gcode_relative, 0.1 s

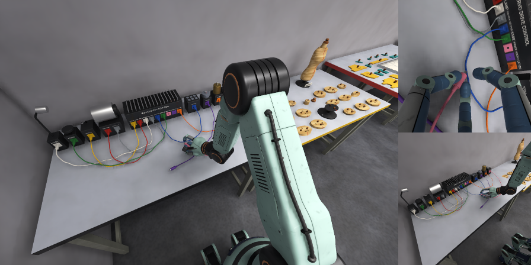R 534 57 32, 76 36 -54, 61 -67 42, 17, tips 0 -14 146, 20 12 147, -10 7 146. Base. Camera 47 181 681, 62 -24 -75, -37 -93 0

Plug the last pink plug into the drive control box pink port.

G91 G1 X5.2 Y-5.6 Z0.5 A0.1 B0.1 C-2.6 S2.3
